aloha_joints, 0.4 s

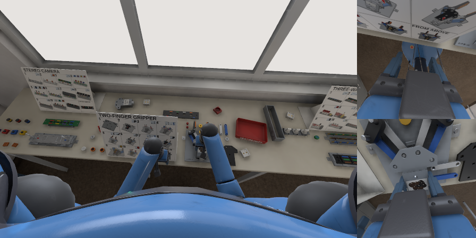R joints -15 -5 103 0 -99 18, 396 -130 63, 0 0 -100, -4 -100 0, 56. L joints -26 -16 121 0 -104 23, 306 107 101, 0 0 -100, -5 -100 0, 72. Torso joints 776. Base. Camera 99 1 886, 51 1 -86, 2 -100 0
[-0.451, -0.287, 2.109, -0.004, -1.821, 0.402, 0.77, -0.263, -0.081, 1.803, 0.005, -1.722, 0.307, 0.59, 0.776, 0.000, 0.000, 0.000]

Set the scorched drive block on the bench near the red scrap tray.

[-0.452, -0.287, 2.109, -0.004, -1.821, 0.403, 0.77, -0.257, -0.072, 1.910, 0.005, -1.839, 0.302, 0.49, 0.776, 0.000, 0.000, 0.000]
